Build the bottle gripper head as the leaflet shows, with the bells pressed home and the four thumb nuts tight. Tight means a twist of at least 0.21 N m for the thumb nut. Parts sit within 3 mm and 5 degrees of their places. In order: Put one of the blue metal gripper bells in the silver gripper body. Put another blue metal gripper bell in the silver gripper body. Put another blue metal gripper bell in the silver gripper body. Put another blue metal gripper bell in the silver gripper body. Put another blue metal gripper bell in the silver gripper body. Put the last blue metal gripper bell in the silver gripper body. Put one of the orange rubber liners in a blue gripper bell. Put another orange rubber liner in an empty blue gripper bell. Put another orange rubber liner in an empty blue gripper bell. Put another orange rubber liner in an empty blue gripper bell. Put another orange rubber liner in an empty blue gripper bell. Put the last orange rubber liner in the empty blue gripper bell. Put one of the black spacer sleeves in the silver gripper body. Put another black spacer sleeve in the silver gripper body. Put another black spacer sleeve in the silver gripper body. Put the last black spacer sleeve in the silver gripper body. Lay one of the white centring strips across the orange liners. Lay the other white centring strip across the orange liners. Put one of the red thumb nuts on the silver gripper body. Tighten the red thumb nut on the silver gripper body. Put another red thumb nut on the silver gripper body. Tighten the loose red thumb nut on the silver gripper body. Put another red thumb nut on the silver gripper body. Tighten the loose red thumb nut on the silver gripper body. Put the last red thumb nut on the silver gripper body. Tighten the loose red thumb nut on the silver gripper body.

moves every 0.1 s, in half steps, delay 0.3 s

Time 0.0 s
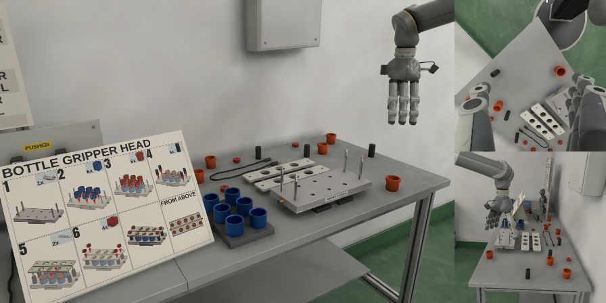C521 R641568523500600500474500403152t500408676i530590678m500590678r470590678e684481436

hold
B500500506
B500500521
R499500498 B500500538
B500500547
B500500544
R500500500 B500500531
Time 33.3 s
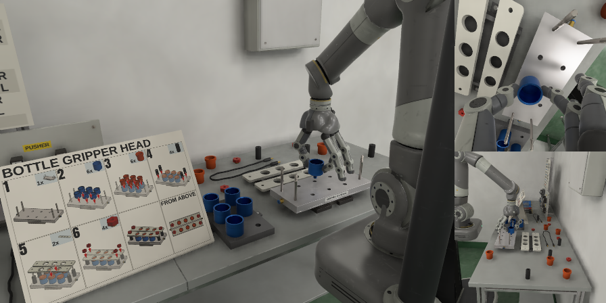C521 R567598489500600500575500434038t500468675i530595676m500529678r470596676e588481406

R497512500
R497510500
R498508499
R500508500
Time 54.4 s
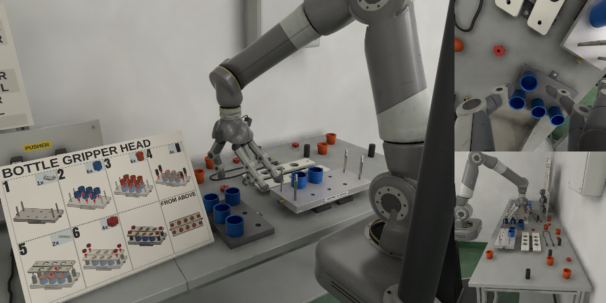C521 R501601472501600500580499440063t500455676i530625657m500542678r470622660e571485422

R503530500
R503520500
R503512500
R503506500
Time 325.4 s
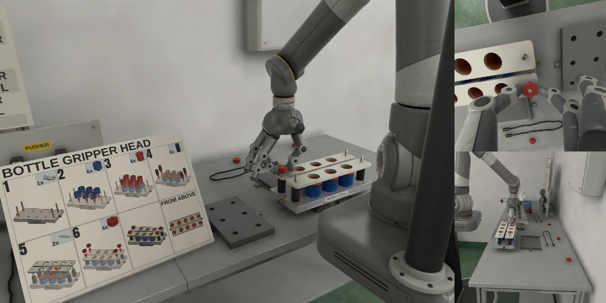C521 R538592475500600500401500488025t500474675i530595676m500523677r470595676e584464410

R498502499500564500500
R498502496500554500500m500484495
R500502497499538502500
R500502497499520502500
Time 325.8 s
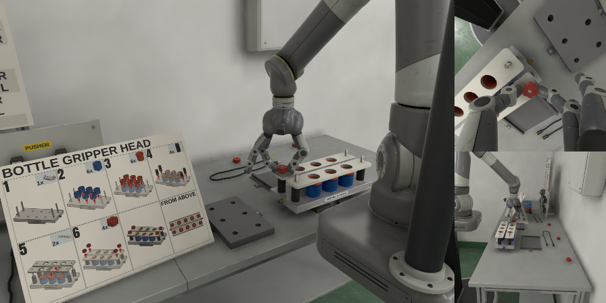C521 R538592475500600500408500539025t500474675i530595676m500523677r470595676e584464410

hold
hold
R498502496500520500500
R498502496500546500500
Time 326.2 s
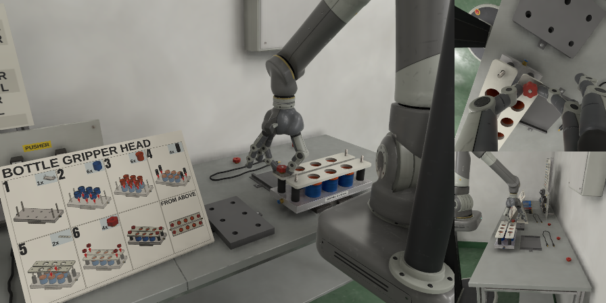C521 R538592475500600500420500560025t500474675i530595676m500523678r470595676e584464410

R501502496498570499500
R501502496498588499500
R499502494500594500500
R498502496500594500500
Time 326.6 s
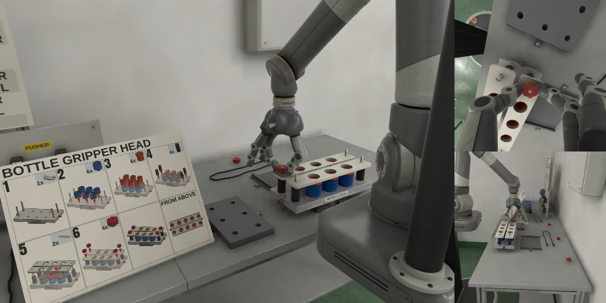C521 R538592475500600500437500578025t500475675i530595676m500523678r470595676e584464410

R498502496500594500500
R498502496500596500500
R498500496499596502500
R498502496499594502500
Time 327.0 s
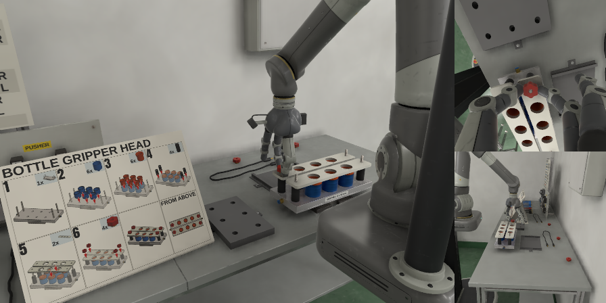C521 R538592475500600500503500600025t500475675i530595676m500524678r470595676e584464410

R498502499500592500500
R498502499498592499500
R498502499499594502500
R500502500499596502500
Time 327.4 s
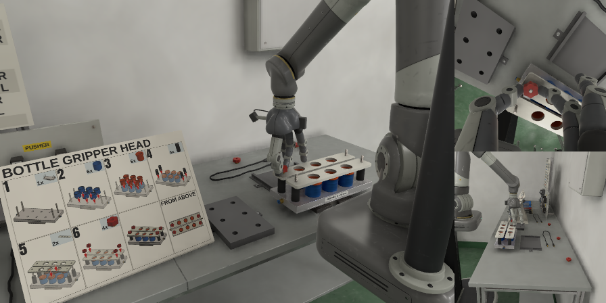C521 R538592475500600501569500572025t500475675i530595676m500524678r470595676e584464410

R501502498500596500500
R500502500500596500500
R500502500500594500500
R500502500500578500500
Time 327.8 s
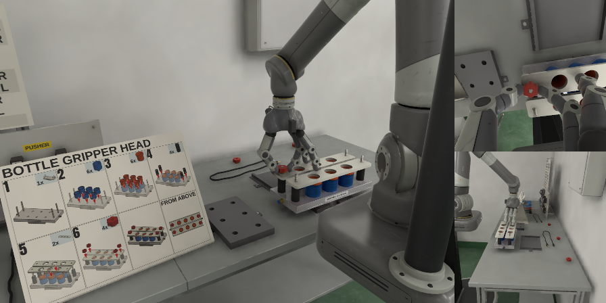C521 R537592475500600500600500508025t500475675i530595676m500524678r470595676e584464410

R501502498500556500500
R501502498500530500500
hold
hold
